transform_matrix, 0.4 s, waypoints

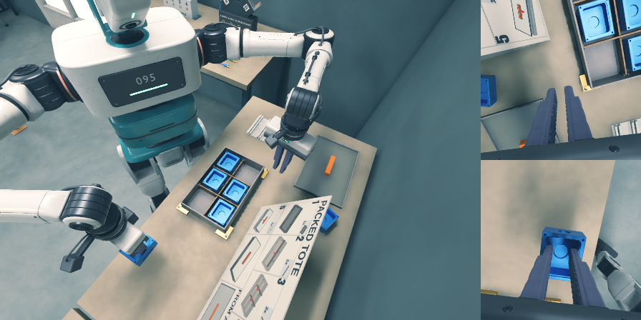R 444 -185 989, 0 0 -100, -86 -50 0, 25. L 431 271 1029, 0 0 -100, -92 -39 0, 13. Base. Camera 694 -44 1629, -47 30 -83, 48 87 4
right matrix: 0.504 -0.864 0.004 0.444 -0.864 -0.504 -0.005 -0.185 0.006 -0.001 -1.000 0.989; gripper: 0.025
left matrix: 0.390 -0.921 0.001 0.431 -0.921 -0.390 -0.003 0.271 0.003 0.001 -1.000 1.029; gripper: 0.013
base: 0.000 0.000 0.000

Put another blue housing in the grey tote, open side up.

right matrix: 0.504 -0.863 0.002 0.410 -0.863 -0.504 0.000 -0.097 0.001 -0.001 -1.000 0.987; gripper: 0.030
left matrix: 0.390 -0.921 0.001 0.431 -0.921 -0.390 -0.004 0.272 0.004 0.001 -1.000 1.029
